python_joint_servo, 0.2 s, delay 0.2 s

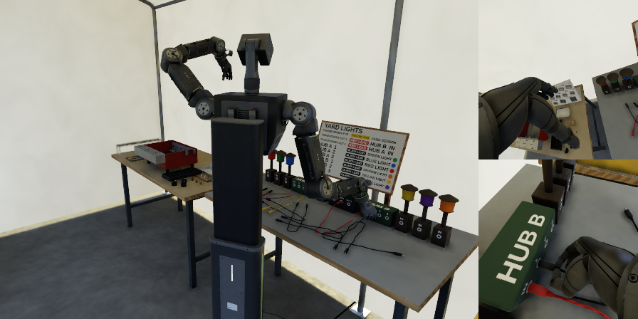R joints -9 13 27 86 -1 -66 115, 367 -502 858, 59 7 -80, -50 -75 -44, 0, tips 14 30 90, 16 45 92, 6 37 57, -8 34 51, -18 33 46. L joints -9 131 35 97 117 -70 29, 478 307 1501, 0 0 -100, -100 0 0, 81, tips 13 10 103, 18 -89 104, 3 -90 105, -11 -90 102, -24 -88 86. Torso joints 925. Base. Camera -1210 -461 1570, 89 37 -28, 38 -92 0
right.servo_j([-0.149, 0.235, 0.476, 1.508, -0.024, -1.148, 2.010])
right.gripper.move(0.000)
right.move_thumb(0.014, 0.030, 0.090)
right.move_index(0.016, 0.045, 0.092)
right.move_middle(0.006, 0.037, 0.057)
right.move_ring(-0.008, 0.034, 0.051)
right.move_little(-0.018, 0.033, 0.046)
left.servo_j([-0.148, 2.286, 0.605, 1.688, 2.037, -1.226, 0.510])
left.gripper.move(0.081)
left.move_thumb(0.013, 0.010, 0.103)
left.move_index(0.018, -0.089, 0.104)
left.move_middle(0.003, -0.090, 0.105)
left.move_ring(-0.011, -0.090, 0.102)
left.move_little(-0.024, -0.088, 0.086)
torso.move(0.925)
base.move(0.000, 0.000, 0.000)

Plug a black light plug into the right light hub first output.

right.servo_j([-0.114, 0.248, 0.470, 1.467, -0.027, -1.141, 2.007])
right.move_thumb(0.016, 0.039, 0.086)
right.move_index(0.018, 0.037, 0.087)
right.move_middle(0.006, 0.037, 0.054)
right.move_ring(-0.008, 0.034, 0.048)
right.move_little(-0.018, 0.034, 0.043)
left.servo_j([-0.158, 2.293, 0.607, 1.682, 2.039, -1.222, 0.509])
